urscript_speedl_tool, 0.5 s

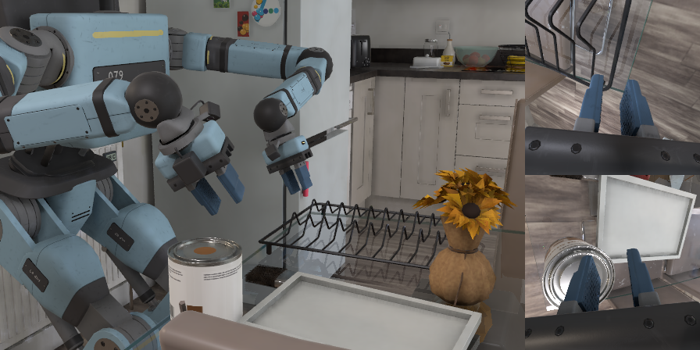R -57 251 922, 53 83 17, 84 -49 -23, 32. L 83 368 1443, 38 91 -18, -82 42 39, 22. Camera 1201, 0 23 97, 100 0 0

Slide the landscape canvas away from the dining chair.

speedl(in_tool([0.050, 0.035, 0.104, 0.49, -0.34, 0.37]), a=5) # right
rq_move(168) # right
speedl(in_tool([0.000, 0.000, 0.000, 0.00, 0.00, 0.00]), a=5) # left
rq_move(196) # left
